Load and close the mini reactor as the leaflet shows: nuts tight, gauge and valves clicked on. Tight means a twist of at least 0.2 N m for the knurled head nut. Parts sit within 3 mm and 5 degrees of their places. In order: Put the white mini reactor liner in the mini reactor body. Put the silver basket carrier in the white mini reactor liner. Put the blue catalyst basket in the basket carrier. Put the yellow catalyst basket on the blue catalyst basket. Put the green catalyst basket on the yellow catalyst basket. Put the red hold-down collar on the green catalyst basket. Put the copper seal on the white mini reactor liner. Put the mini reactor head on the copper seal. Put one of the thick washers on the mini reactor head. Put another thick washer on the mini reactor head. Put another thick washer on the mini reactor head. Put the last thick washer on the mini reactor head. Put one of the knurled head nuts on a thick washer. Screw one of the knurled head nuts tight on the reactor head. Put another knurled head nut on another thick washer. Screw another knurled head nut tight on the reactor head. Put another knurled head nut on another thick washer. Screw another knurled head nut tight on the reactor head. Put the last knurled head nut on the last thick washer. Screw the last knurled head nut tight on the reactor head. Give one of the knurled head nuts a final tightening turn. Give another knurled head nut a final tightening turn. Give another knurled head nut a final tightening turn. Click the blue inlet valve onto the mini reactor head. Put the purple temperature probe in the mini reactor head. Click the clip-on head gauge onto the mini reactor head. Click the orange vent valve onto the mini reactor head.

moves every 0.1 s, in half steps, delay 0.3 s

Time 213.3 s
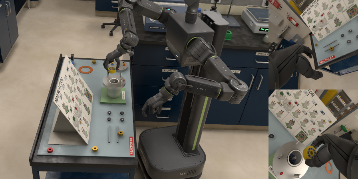C536 R487744633500600500402500479039t513512604i520564605m506564605r491536547l482535543e502669708 L540740538500600500596500529055t513495605i520428605m505427605r492466555l482467550e635710553

L502498502
hold
hold
R500500502
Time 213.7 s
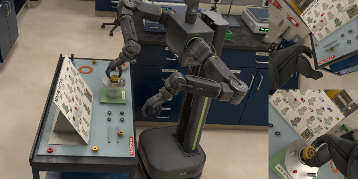C536 R491753630500600500402500478039t513512604i520564605m506564605r491536547l482535543e502674703 L539740538500600500596500529055t513495605i520428605m505427605r492466555l482467550e635710553

R499502504
R499508504
R501516504
R502520502
R502522502t501508499i500497500m500496499
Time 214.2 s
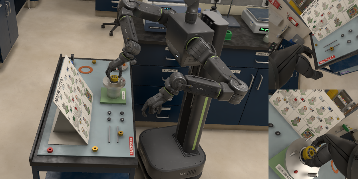C536 R490753630500600500402500478039t513512604i520564605m506564605r491536547l482535543e502675703 L539740538500600500596500529055t513495605i520428605m505427605r492466555l482467550e635710553

R502516502t500503500i500499500m500499500
Rt500499500i500501500m500501500
Rt500499500i500501500m500501500
Rt500498500i500502500m500502500
